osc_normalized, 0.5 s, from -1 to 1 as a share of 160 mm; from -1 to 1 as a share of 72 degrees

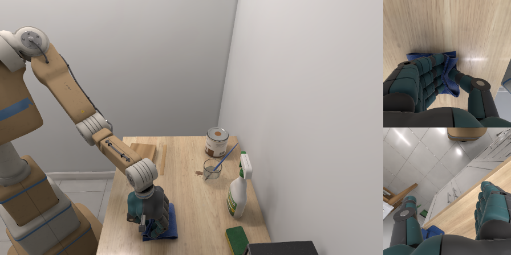R 659 -243 1108, 0 0 -100, 0 100 0, 156, tips 0 -96 181, 43 93 184, 14 93 184, -14 93 184, -43 93 184. L 612 241 948, 3 1 -100, -71 -70 -3, 9, tips 0 16 177, 43 -19 182, 14 -19 182, -14 -19 182, -43 -19 182. Camera 982 -21 1757, -48 61 -63, 75 65 6

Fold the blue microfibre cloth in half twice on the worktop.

[0.000, 0.000, 0.000, 0.000, 0.000, 0.000, -1.00, 0.000, 0.000, 0.000, 0.000, 0.000, 0.000, 0.000, 0.000, 0.000, 0.000, 0.000, 0.000, 0.000, 0.000, 0.000, 0.000, 0.000, 0.000, 0.000, 0.000, 0.000, 0.80, 0.000, 0.011, 0.003, 0.000, -0.003, 0.006, 0.000, -0.003, 0.006, 0.000, -0.003, 0.006, 0.000, -0.003, 0.006]
